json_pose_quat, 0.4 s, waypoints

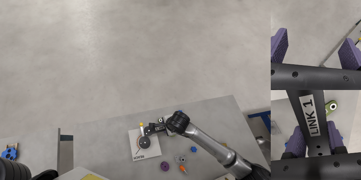R 329 -120 178, -4 7 -100, 83 55 0, 40. L 282 450 787, 76 -19 -62, -40 -89 -21, 94. Base. Head 20 69. Camera 212 19 899, 34 12 -93, 34 -94 0
{"right": {"position": [0.329, -0.120, 0.178], "rotation": [0.035, -0.473, -0.880, -0.020], "gripper": 0.040}, "left": {"position": [0.282, 0.450, 0.787], "rotation": [0.005, -0.871, 0.230, -0.434], "gripper": 0.094}, "base": [0.000, 0.000, 0.000], "head": [0.352, 1.200]}

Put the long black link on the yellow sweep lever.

{"right": {"position": [0.275, -0.034, 0.195], "rotation": [0.036, -0.493, -0.869, -0.022], "gripper": 0.030}}
